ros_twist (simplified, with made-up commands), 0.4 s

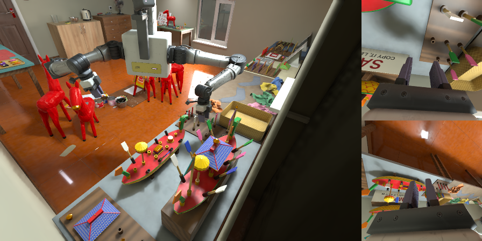R 473 -158 1080, -13 24 -96, -99 -14 10, 20. L 385 424 924, 10 15 -98, -87 50 -1, 41. Base. Camera 1232 348 1552, -78 -6 -62, -11 99 4

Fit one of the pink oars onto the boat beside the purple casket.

right_twist: {linear: {x: 0.000, y: 0.000, z: 0.000}, angular: {x: 0.00, y: 0.00, z: 0.00}}
right_gripper: {position: 0.020}
left_twist: {linear: {x: -0.203, y: 0.112, z: -0.028}, angular: {x: 0.18, y: -0.11, z: -0.01}}
left_gripper: {position: 0.041}
cmd_vel: {linear: {x: 0.000, y: 0.000}, angular: {z: 0.000}}
